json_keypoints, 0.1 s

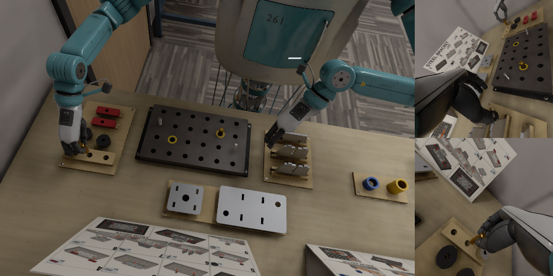R 451 -515 91, 0 -1 -100, 100 -1 0, 8, tips 15 36 124, 21 60 125, 4 59 124. L 348 32 140, 0 0 -100, -76 65 0, 57, tips 15 -11 125, 24 -83 125, 6 -83 125. Base. Camera 766 -187 800, -49 2 -87, -12 99 10
{"right": {"points": [450.5, -514.6, 210.7, 436.6, -515.1, 90.7, 464.4, -515.4, 90.7], "thumb": [14.6, 36.4, 123.7], "index": [20.8, 59.9, 125.2], "middle": [4.0, 58.5, 124.1]}, "left": {"points": [347.5, 32.1, 259.6, 318.2, 57.2, 139.6, 377.0, 7.2, 139.6], "thumb": [15.4, -10.7, 124.5], "index": [23.9, -82.5, 125.3], "middle": [6.2, -83.2, 125.3]}, "base": [0.0, 0.0, 0.000]}

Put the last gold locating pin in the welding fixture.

{"right": {"points": [450.9, -515.3, 212.9, 440.5, -514.9, 93.0, 460.5, -515.2, 92.9], "thumb": [16.4, 46.8, 120.3], "index": [20.8, 50.9, 122.1], "middle": [4.1, 57.1, 123.5]}, "left": {"points": [347.5, 32.1, 259.6, 318.3, 57.0, 139.6, 376.8, 7.3, 139.6], "thumb": [15.4, -11.0, 124.5], "index": [23.9, -82.7, 125.3], "middle": [6.2, -83.4, 125.3]}, "base": [-0.1, -0.2, 0.000]}
